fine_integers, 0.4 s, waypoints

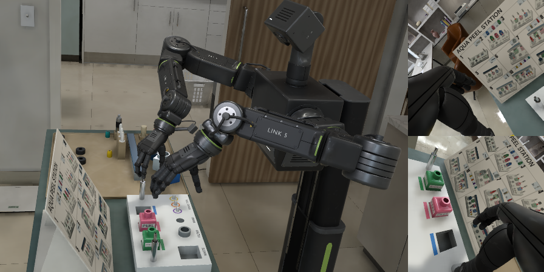R 453 3 159, -1 -2 -100, 80 60 -2, 69, tips 12 -1 105, 20 79 106, 5 80 105, -8 34 55, -18 33 50. L 453 344 290, 0 0 -100, -100 0 0, 81, tips 13 10 103, 18 -89 104, 3 -90 105, -11 -90 102, -24 -88 86. Base. Camera 676 1289 836, -25 -89 -39, -97 23 11
45308,274,15862,-14007,-28085,376,6852,1211,-147,10460,2033,7942,10556,503,7989,10536,-817,3365,5530,-1802,3264,5016,45319,34398,28953,22193,-22188,10,8060,1263,1032,10331,1775,-8901,10426,334,-8951,10525,-1056,-9013,10209,-2365,-8788,8574,0,0,0

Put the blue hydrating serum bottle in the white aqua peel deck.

41815,-8211,16303,-6862,-30666,261,6863,1218,-139,10462,2037,7957,10554,496,8061,10504,-822,3363,5537,-1784,3267,5025,45326,34392,28976,22213,-22199,-4,8060,1263,1032,10331,1775,-8901,10426,334,-8951,10526,-1056,-9013,10209,-2365,-8788,8574,0,11,-1
